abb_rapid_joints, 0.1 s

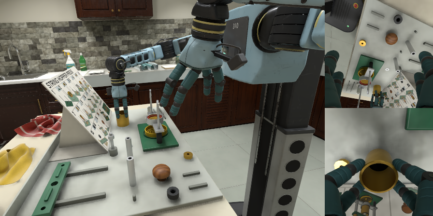R joints 76 26 -86 71 -101 84 126, 555 -136 71, 0 0 -100, -17 99 0, 38, tips 19 -27 130, 19 27 131, -19 28 131, -19 -28 131. L joints 98 100 -80 143 -73 87 75, 315 279 250, 13 -22 -97, 85 52 0, 112, tips 18 66 131, 19 -66 131, -19 -66 131, -19 66 131. Torso joints 754. Base. Camera 398 680 377, -3 -94 -34, -100 5 -4
T_ROB_R: MoveAbsJ [75.9,26.0,-86.2,71.1,-101.3,83.6,125.6], vmax, fine, tool0;
T_ROB_R: g_MoveTo 37.9;
T_ROB_R: Set_thumb [19.3,-27.0,130.4];
T_ROB_R: Set_index [18.6,27.1,131.1];
T_ROB_R: Set_middle [-18.6,27.8,130.9];
T_ROB_R: Set_ring [-18.6,-28.0,130.9];
T_ROB_L: MoveAbsJ [98.3,100.4,-80.3,142.5,-72.7,87.4,75.1], vmax, fine, tool0;
T_ROB_L: g_MoveTo 111.7;
T_ROB_L: Set_thumb [18.5,66.2,131.4];
T_ROB_L: Set_index [18.6,-65.9,131.3];
T_ROB_L: Set_middle [-18.6,-65.8,131.4];
T_ROB_L: Set_ring [-18.6,65.9,131.0];
Set_torso [754.5];
Set_base [0.0,0.0,0.0];

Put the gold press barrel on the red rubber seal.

T_ROB_R: MoveAbsJ [76.7,26.3,-85.8,71.9,-100.8,84.7,126.0], vmax, fine, tool0;
T_ROB_R: g_MoveTo 23.1;
T_ROB_R: Set_thumb [18.9,-8.1,124.4];
T_ROB_R: Set_index [18.6,-1.3,120.5];
T_ROB_R: Set_middle [-18.6,-1.1,120.3];
T_ROB_R: Set_ring [-18.6,2.0,119.6];
T_ROB_L: MoveAbsJ [98.3,100.5,-80.3,142.6,-72.6,87.4,75.0], vmax, fine, tool0;
T_ROB_L: Set_thumb [18.5,66.1,131.4];
T_ROB_L: Set_index [18.6,-65.1,131.3];
T_ROB_L: Set_middle [-18.6,-65.1,131.4];
T_ROB_L: Set_ring [-18.6,65.2,131.1];
Set_base [-0.1,0.0,0.0];
